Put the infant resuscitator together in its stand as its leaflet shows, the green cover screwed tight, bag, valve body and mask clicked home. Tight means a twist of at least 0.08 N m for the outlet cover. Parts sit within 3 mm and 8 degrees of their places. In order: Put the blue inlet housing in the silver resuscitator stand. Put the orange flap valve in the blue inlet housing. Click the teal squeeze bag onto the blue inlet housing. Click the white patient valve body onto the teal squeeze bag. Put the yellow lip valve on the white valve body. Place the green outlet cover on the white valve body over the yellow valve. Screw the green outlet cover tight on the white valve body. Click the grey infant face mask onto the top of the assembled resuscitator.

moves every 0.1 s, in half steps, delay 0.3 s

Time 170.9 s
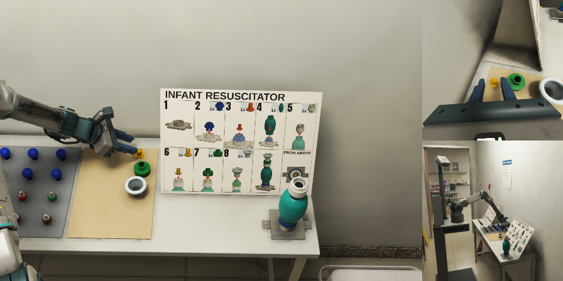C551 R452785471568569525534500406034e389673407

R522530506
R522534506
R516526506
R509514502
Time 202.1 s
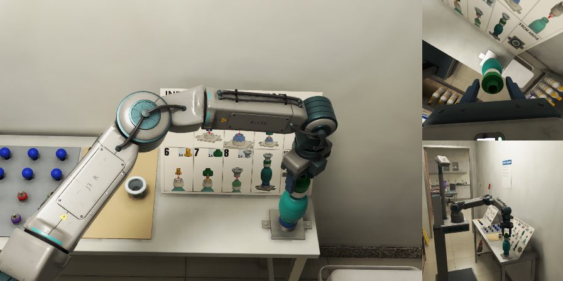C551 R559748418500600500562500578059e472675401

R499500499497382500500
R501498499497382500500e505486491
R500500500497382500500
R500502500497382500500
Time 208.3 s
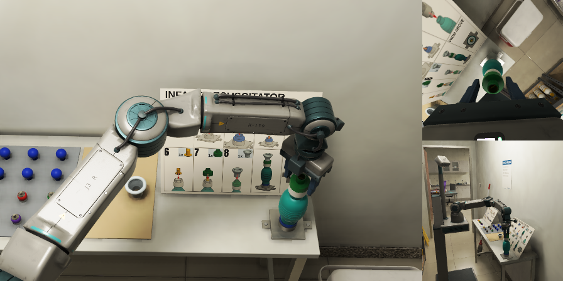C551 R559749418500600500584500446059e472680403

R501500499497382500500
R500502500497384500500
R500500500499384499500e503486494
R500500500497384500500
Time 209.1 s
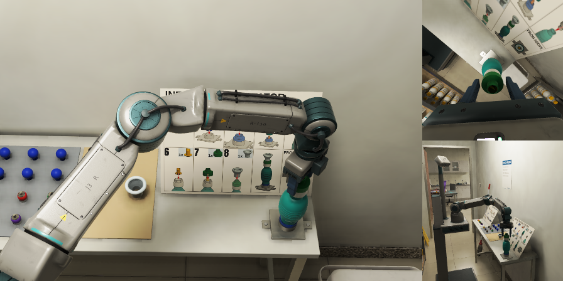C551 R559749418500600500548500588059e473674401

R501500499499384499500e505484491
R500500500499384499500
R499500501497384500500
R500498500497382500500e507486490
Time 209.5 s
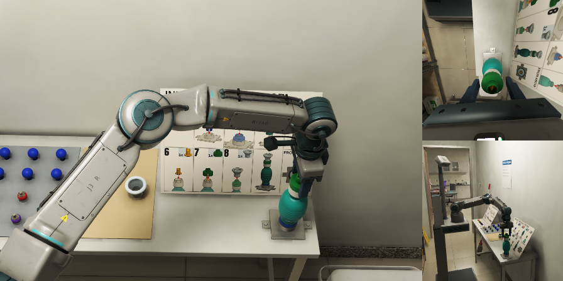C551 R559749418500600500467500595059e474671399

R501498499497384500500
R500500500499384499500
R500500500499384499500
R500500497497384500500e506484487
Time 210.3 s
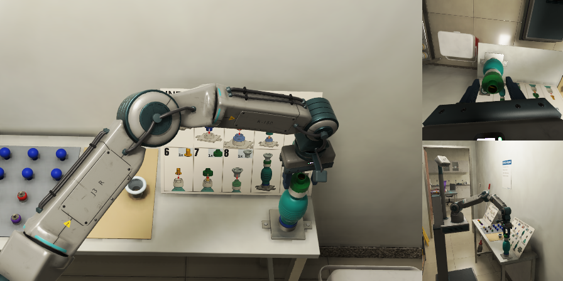C551 R559748418500600500408500461059e477664394

hold
R500500500500500500460
R500500500500500500460
R500500500500500500460
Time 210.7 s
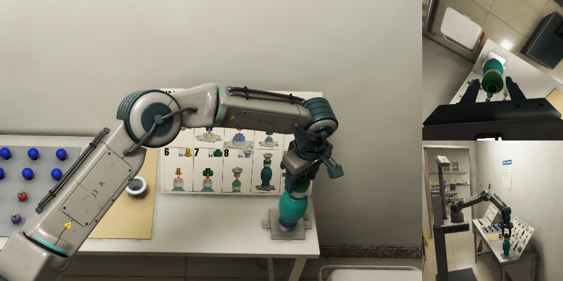C551 R558748418500600500419500442059e477663394

R500500500500500500490
R500500500500500500490
R500506500500500500490
R500510500500508500500
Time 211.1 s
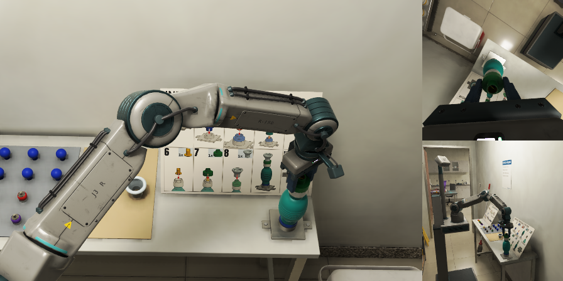C551 R559748418500600500419500441046e477664394

R500510500500546500500
R500510500501586501500e489520515
R499510501503610500500e488522519
R500510503503616500500e490524518
R500510503503616500500e492522515
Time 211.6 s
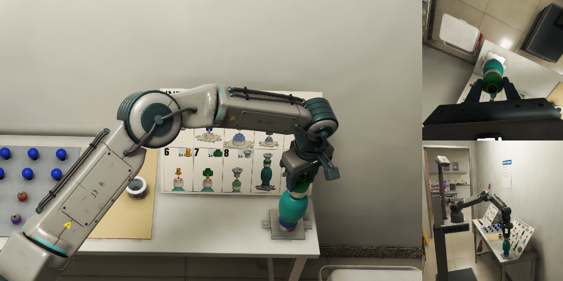C551 R559749418500600500405500468046e477665395

R501510501503616500500e494522513
R499510501503616500500e492520515
R499510501503616500500e492522515
R499508501503616500500e494520513
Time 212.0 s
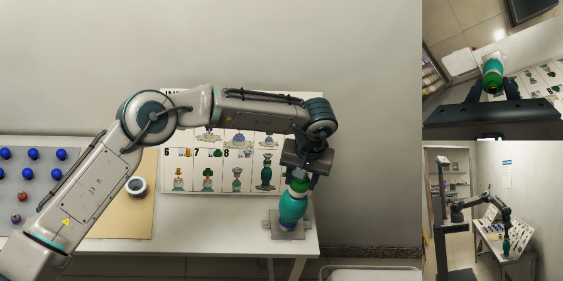C551 R559749418500600500411500546046e475669398

R500508503504616501500e496520510
R500508503504616501500e496520510
R499508504504616501500e495518509
R499508504504618501500e493518507
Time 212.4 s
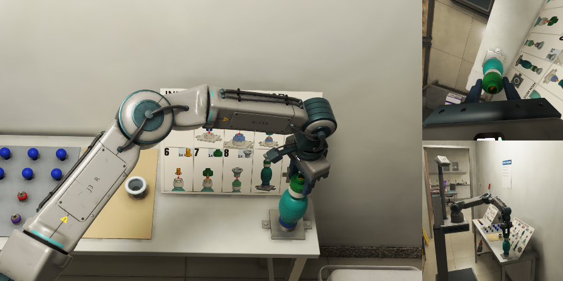C551 R559749417500600500472500596046e473673400

R499508504506618500500e496514507
R500508503506616500500e496514507
R500506503504616498500e495516509
R500506503504616498500
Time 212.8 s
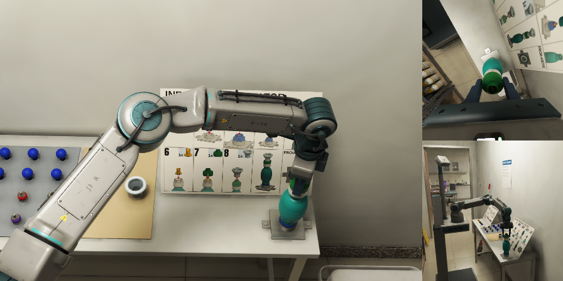C551 R559749418500600499551501586046e473676402

R502506504504616498500
R501506501504616498500e495514506
R501506501504612498500
R500510503503588497500
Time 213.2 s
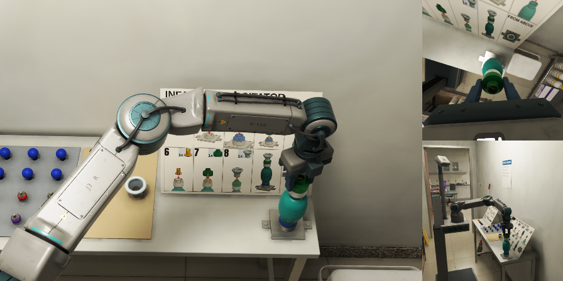C551 R558749418499600500597501523046e472678403

R500514503501562499500
R501516501500546500500e496518504
R501518501500544500500e496516504
R501518501500544500500e496516504
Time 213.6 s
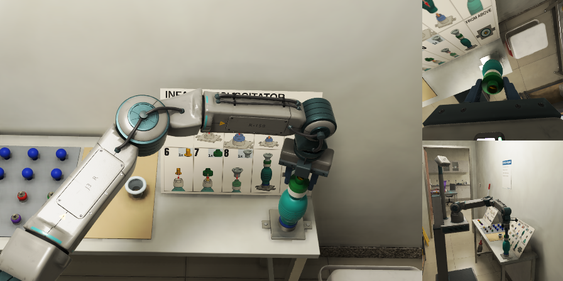C551 R558749418500600500592500462046e472680403

R499518501500544500500e497516506
R500520500500542500500
R499520501500544500500
R501520501501544501500
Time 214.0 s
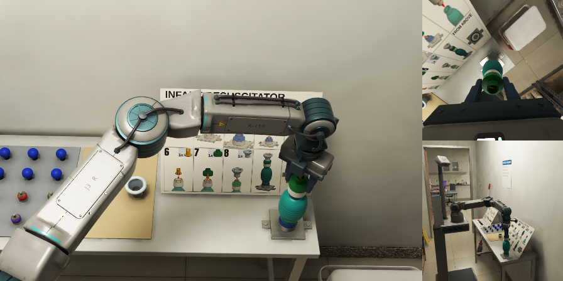C551 R559749418500600500577500436046e472682404

R501520501501544501500
R501520501501544501500
R499520501500540500500
R499522501500526500500
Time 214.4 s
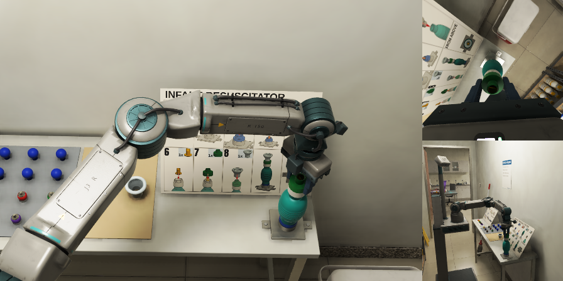C551 R559749418500600500555500417046e472682404

hold
R500520503501504501500
hold
hold
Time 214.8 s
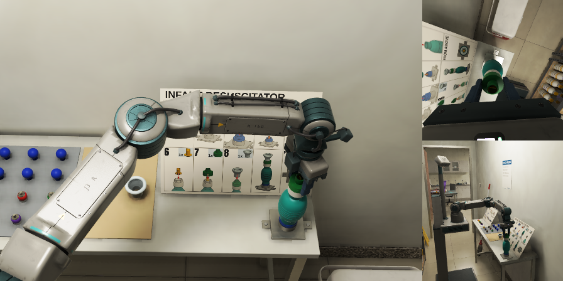C551 R559749418500600500539500408046e471682404

R499510501
R499502501
hold
R500500500
hold
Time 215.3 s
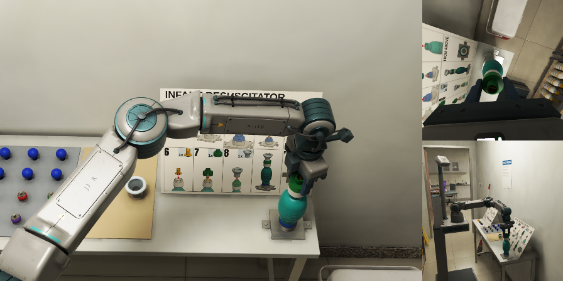C551 R559749418500600500538500408046e471682404

hold
R499500501500500500539
hold
hold
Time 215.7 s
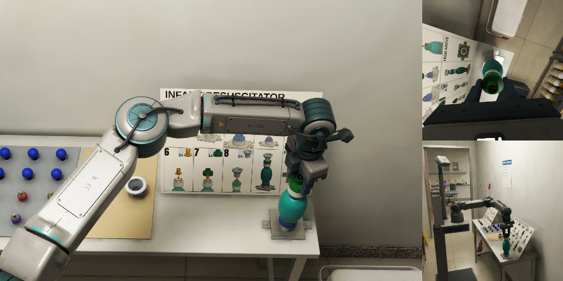C551 R559749418500600500538500408046e471682404

hold
R500492500e501504501
R500476500
R485462502503498497500
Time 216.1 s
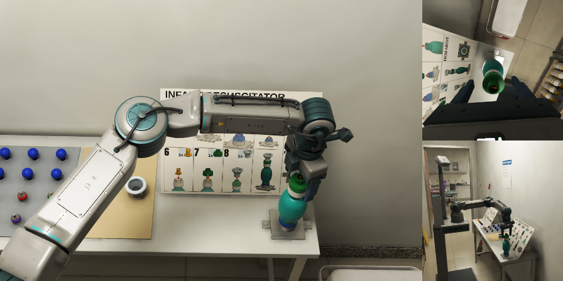C551 R558749418500600500538500408085e471682404

R455454505504496493500
R423466514508494488500
R403494520509492484500e370472542
R396522519510492482500e362488539
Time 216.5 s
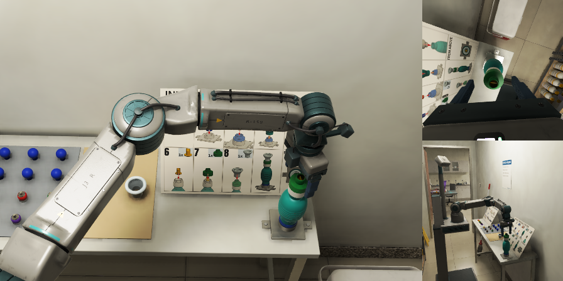C551 R555743418502600502539501408085e466678406

R395536518510492482500e361500531
R396540519510492482500
R396544519510492482500
R396542519510492482500e373502501
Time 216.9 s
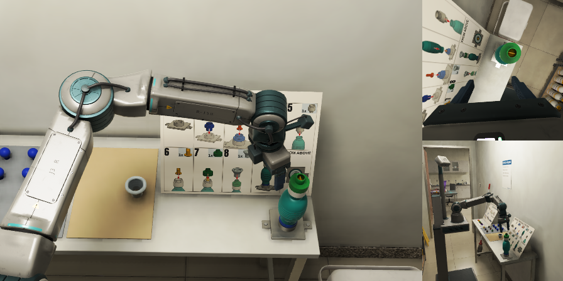C551 R535745422514599510544503410085e439674414

R396542519510492482500e375512495
R396544519510492482500e379518487
R398546521509492484500e380522480
R396546519509492484500e381532473
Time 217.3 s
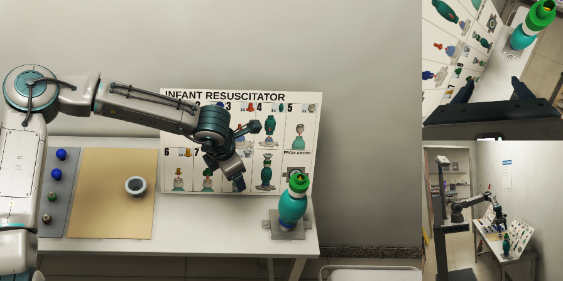C551 R514753426526595518550503413085e413675414

R396546519512492484500e379540466
R396546519512492484500e382546458
R399548519510492482500e384552449
R398550521509492484500e385560439
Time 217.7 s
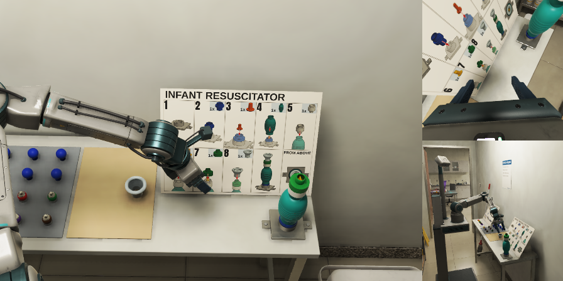C551 R493762430536589527555503417085e388681409

R396550519510492482500e392564429
R398550518512492484500e397564420
R402548519511492485500e408562417
R419542515508494488500
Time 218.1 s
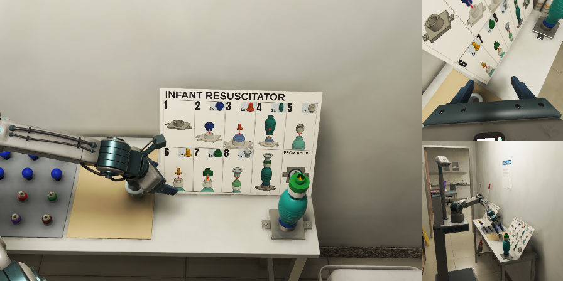C551 R472772433545582535560501420085e364692397

R441530511507494490500
R465518506
hold
R496504502500500500500
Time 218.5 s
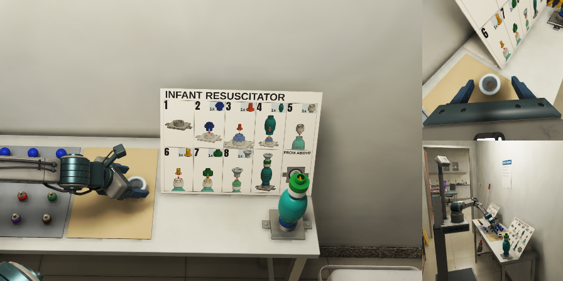C551 R456780436551575542564501423085e349702382

hold
R500500500
hold
hold
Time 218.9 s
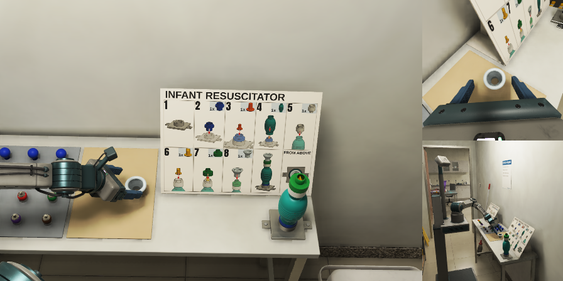C551 R454782437551574543564500423085e348703380

hold
R510514507
R519528512
R526536516
R523532516
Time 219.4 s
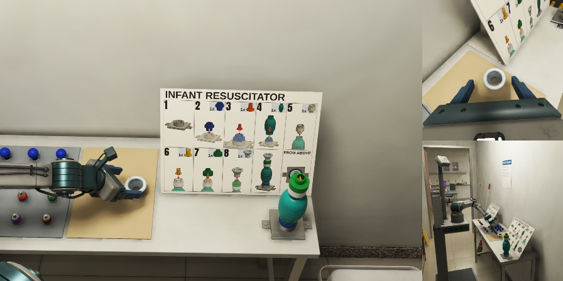C551 R455782437551574543564500423085e349704381

R515520508
R506508503
hold
R500500500
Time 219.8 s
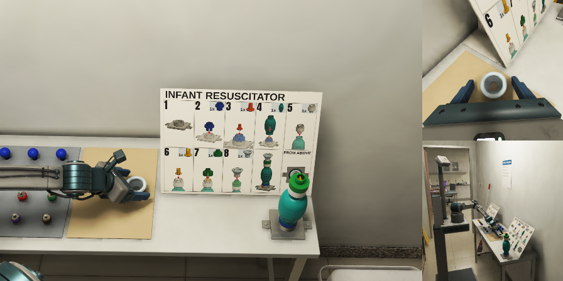C551 R459789440551574543564500423085e352711385

hold
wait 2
R500500500500500500460
R500500500500500500460
R500500500500500500460
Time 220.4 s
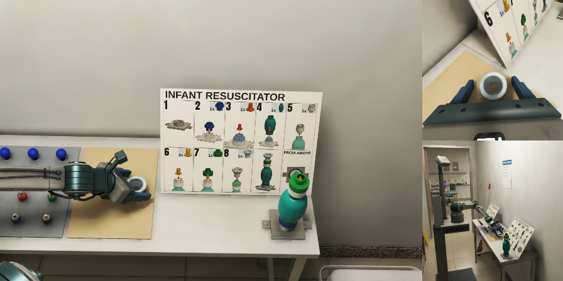C551 R459789440551574543564500423085e352711385

R500500500500500500490
R501492499500500500490e496500496
R505478494500500500490
R519462476500504500500
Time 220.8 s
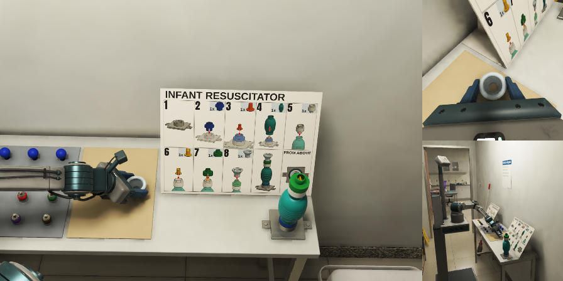C551 R459789440551574543564500423057e352711385

R542454451500510500500
R562450440500514500500e520480523
R580446448500516500500e533482538
R576452467500514500500e543480545
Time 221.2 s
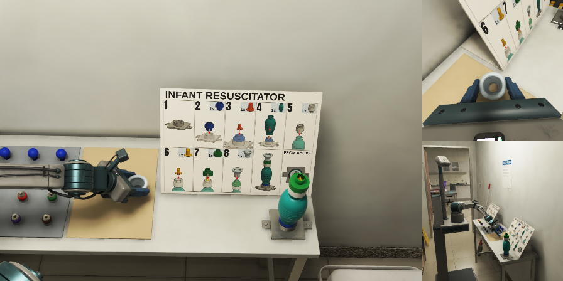C551 R463782435553574542562500421057e353707385

R559466483500510500500e534480537
R534480493500506500500e525486523
R513492498e510492509
Re501500501
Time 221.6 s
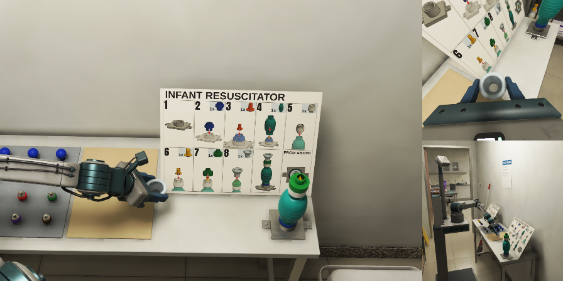C551 R477773427556574537554501416057e360704393

hold
R500500500
R508494500500502500500
R524486497500504500500
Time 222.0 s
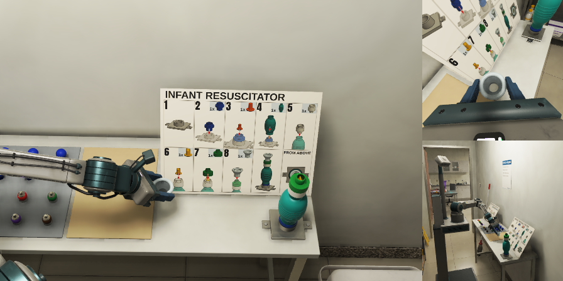C551 R479772427556574536553500415057e361703394

R548472495500508500500
R573456491500514500500
R593444487500518500500e573460550
R603438485500518500500e582456550
